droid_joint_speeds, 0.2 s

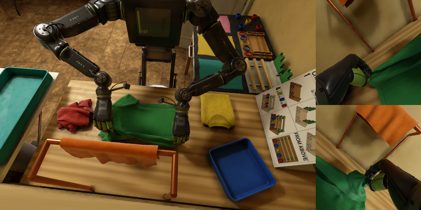R joints 90 45 -111 109 14 -52 94, 579 -147 139, 39 6 -92, 91 14 40, 0, tips 15 45 122, 23 56 125, 5 57 125, -13 52 122, -28 54 109. L joints 55 40 -76 102 10 -62 74, 580 154 67, 31 0 -95, -95 0 -31, 0, tips 15 -44 122, 19 -58 125, 4 -54 123, -13 -52 122, -27 -54 109. Torso joints 433. Base. Camera 837 92 812, -51 -5 -86, -10 100 0

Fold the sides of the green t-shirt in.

[-0.26, 0.16, 0.06, 0.34, -0.48, -0.28, 0.25, 1.00, 0.000, 0.010, 0.001, 0.000, 0.000, 0.000, 0.000, -0.007, 0.000, 0.000, -0.009, 0.000, 0.000, -0.005, 0.000, -0.14, 0.05, 0.00, 0.12, -0.32, -0.01, 0.16, 1.00, 0.000, 0.000, 0.000, 0.000, 0.000, 0.000, 0.000, 0.000, 0.000, 0.000, 0.000, 0.000, 0.000, 0.000, 0.000, -0.001, 0.000, 0.000, 0.00]
